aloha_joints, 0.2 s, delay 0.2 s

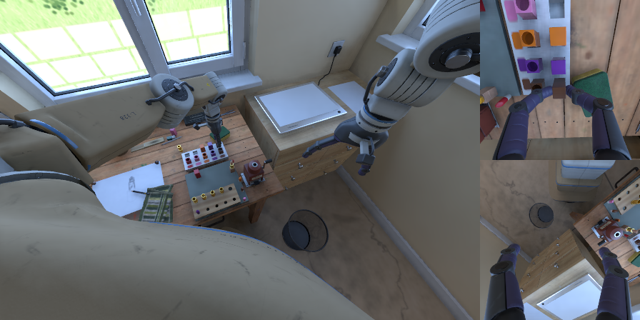R joints 109 11 -100 93 -83 18 81, 390 -124 298, 0 0 -100, 0 100 0, 126, tips 0 -74 146, 0 74 147. L joints 75 7 -127 20 -59 29 -20, 504 316 58, 0 0 -100, 72 69 0, 15, tips 0 15 146, 0 -17 146. Torso joints 563. Base. Camera 84 27 669, 50 20 -84, 37 -93 0
[1.314, 0.118, -2.224, 0.343, -1.026, 0.504, -0.350, 0.12, 0.000, 0.015, 0.146, 0.000, -0.017, 0.146, 1.907, 0.196, -1.740, 1.620, -1.452, 0.313, 1.415, 1.00, 0.000, -0.074, 0.146, 0.000, 0.074, 0.147, 0.563, 0.000, 0.000, 0.000]

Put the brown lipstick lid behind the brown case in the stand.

[1.302, 0.107, -2.273, 0.330, -0.991, 0.541, -0.317, 0.01, 0.000, 0.003, 0.140, 0.000, 0.001, 0.138, 1.907, 0.196, -1.740, 1.620, -1.452, 0.313, 1.415, 1.00, 0.000, -0.074, 0.146, 0.000, 0.074, 0.147, 0.563, 0.000, 0.000, 0.000]
